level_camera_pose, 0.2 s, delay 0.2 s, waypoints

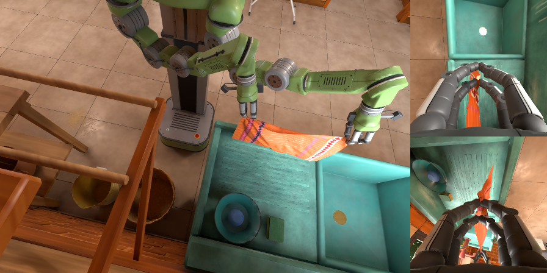R 207 633 376, 28 91 -31, 25 24 94, 0, tips 19 -3 147, 18 8 148, -18 5 147, -18 -5 147. L 592 633 280, 27 91 -30, -24 -23 -94, 0, tips 18 5 147, 18 -6 148, -18 -8 149, -18 6 148. Camera 938, 5 91 40, 100 -6 0
R552658344528591469525524594000t500500500i500500500m500500500r500500500 L648658320527591470476477406000t500500500i500500500m500500500r500500500

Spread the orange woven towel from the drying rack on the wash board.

R552658344529591469525524594000t500513493i500479490m500482491r500518491 Lt500487494i500520490m500522489r500480490
